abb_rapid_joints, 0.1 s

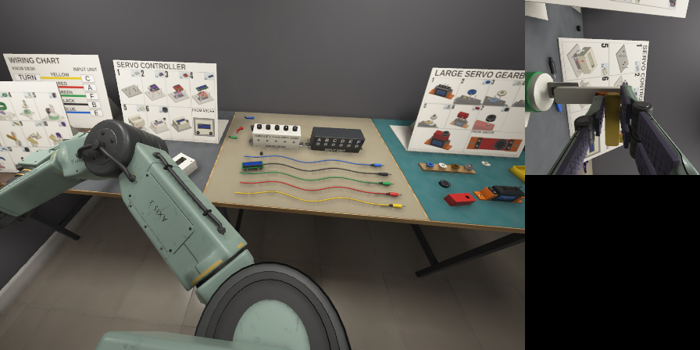R joints -45 109 -122 74 -142 106 24, 620 597 142, 100 -1 -2, 2 0 100, 17. Torso joints 572. Base. Camera 233 7 480, 66 7 -74, 10 -99 0
MoveAbsJ [-45.4,109.2,-122.3,73.9,-141.9,105.9,24.4], vmax, fine, tool0;
g_MoveTo 17.3;
Set_torso [571.6];
Set_base [0.0,0.0,0.0];

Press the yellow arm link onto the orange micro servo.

MoveAbsJ [-45.7,109.3,-122.7,74.2,-142.1,106.4,24.8], vmax, fine, tool0;
g_MoveTo 0.0;
Set_base [-0.1,0.0,0.0];
